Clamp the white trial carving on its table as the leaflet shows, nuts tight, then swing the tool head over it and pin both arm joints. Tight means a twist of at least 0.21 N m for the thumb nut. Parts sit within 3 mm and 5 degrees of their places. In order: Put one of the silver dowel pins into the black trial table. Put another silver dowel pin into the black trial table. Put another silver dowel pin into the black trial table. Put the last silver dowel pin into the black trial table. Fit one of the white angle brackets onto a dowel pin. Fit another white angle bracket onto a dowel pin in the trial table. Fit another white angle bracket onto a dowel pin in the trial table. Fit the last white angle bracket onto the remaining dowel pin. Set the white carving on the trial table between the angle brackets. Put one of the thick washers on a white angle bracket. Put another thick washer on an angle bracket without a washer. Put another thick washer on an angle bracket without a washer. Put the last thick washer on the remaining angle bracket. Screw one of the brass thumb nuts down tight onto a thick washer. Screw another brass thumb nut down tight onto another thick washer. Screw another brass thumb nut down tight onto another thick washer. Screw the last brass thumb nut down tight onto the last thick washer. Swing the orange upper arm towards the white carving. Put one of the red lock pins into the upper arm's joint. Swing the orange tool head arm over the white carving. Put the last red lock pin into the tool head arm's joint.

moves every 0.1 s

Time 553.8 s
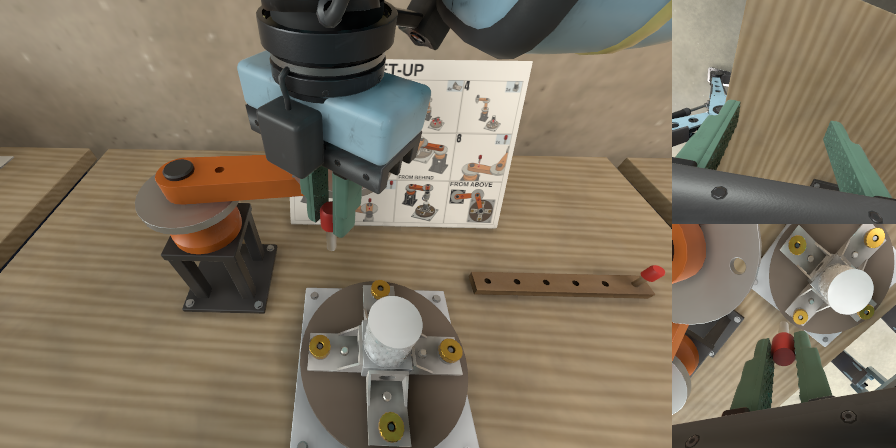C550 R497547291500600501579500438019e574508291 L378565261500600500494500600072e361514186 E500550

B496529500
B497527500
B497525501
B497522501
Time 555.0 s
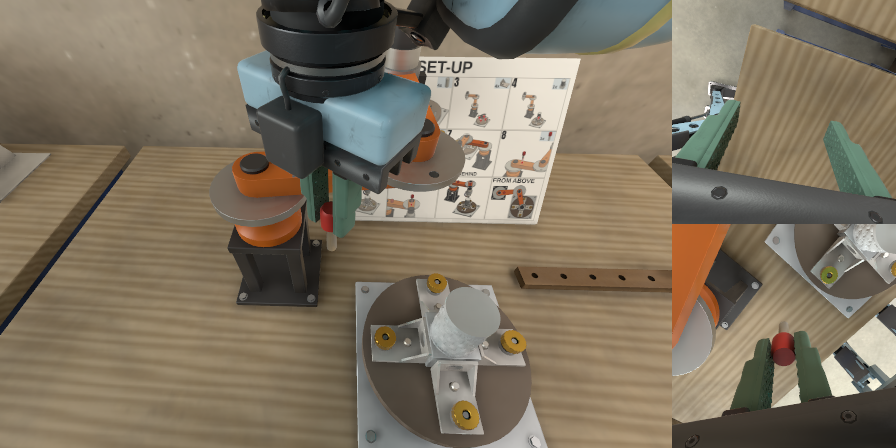C550 R497547291500600501579500438019e572508290 L378565261500600500494500600072e359514186 E500550

hold
hold
hold
hold
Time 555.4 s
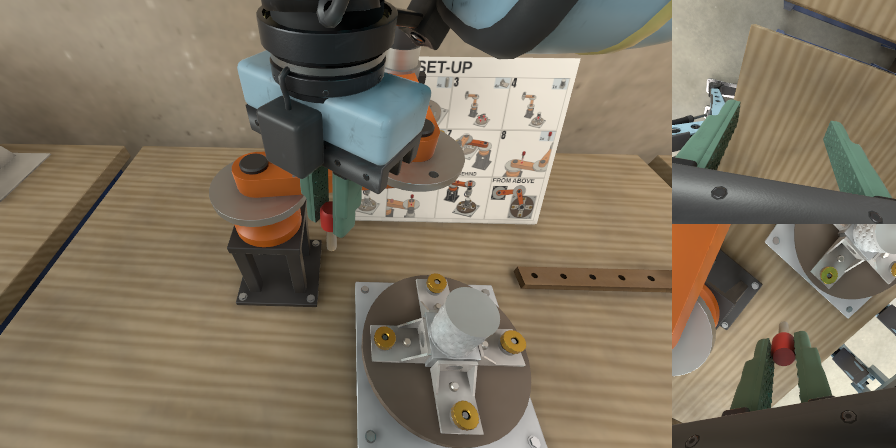C550 R497547291500600501579500438019e572508290 L378565261500600500494500600072e359514186 E500550

R500497501
R498485504500499500500
R496473509500498500500
R490472521500495500500e486480493
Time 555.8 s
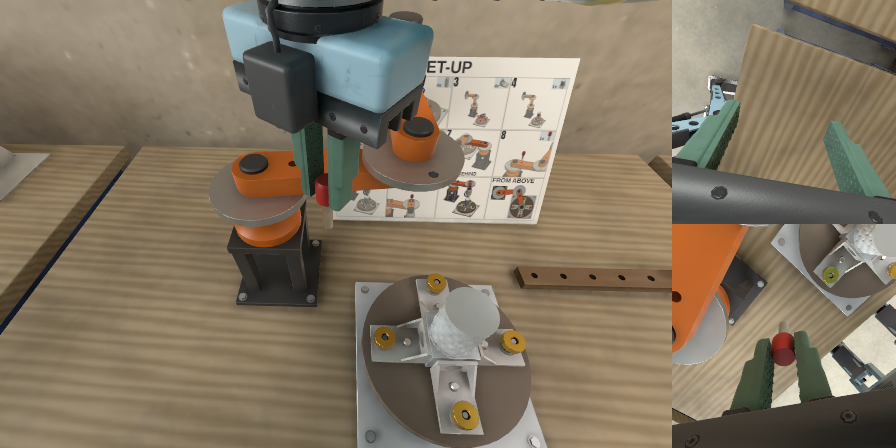C550 R495539294500600500580500440019e571505290 L378565261500600500494500600072e359514186 E500550

R484478535500492500500e478482494
R481488543500490500500e472495499
R480499545501490500500e469505503
R483508538501491500500e473510504
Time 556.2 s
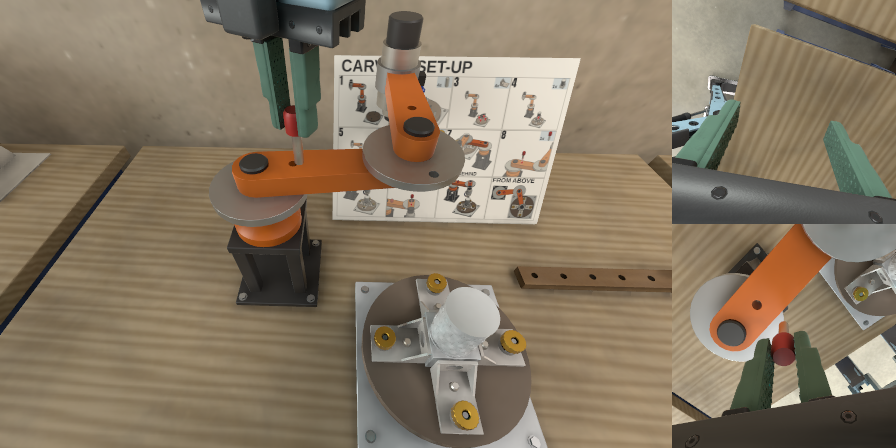C550 R487535312500600500588500452019e559502289 L378565261500600500494500600072e359514186 E500550

R488512527501493500500e481509503
R494509515
R498503505
hold
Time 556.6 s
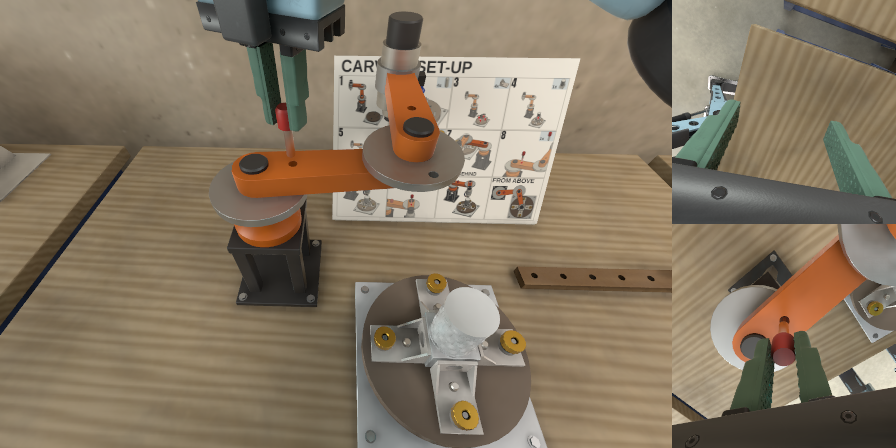C550 R485538317500600501590500456019e554505289 L378565261500600500494500600072e359514186 E500550

hold
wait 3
R501500500
hold
hold
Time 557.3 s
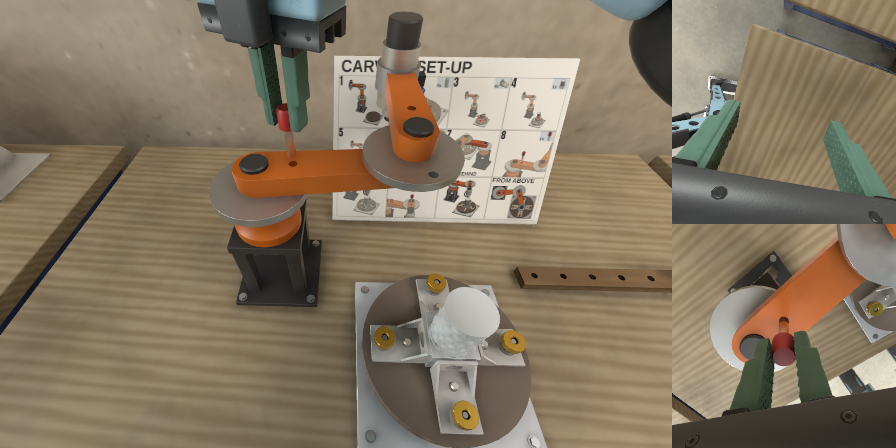C550 R485538317500600501590500456019e554505290 L378565261500600500494500600072e359514186 E500550

hold
R500505500
R500509500500499500500
R500511500
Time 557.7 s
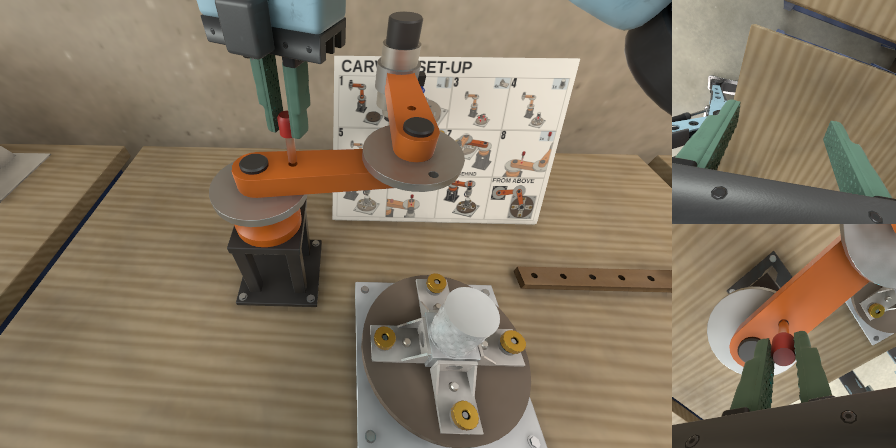C550 R485541317500600501590500457019e554506290 L378565261500600500494500600072e359514186 E500550

R500511500
R500514500
R500516500
R500518500
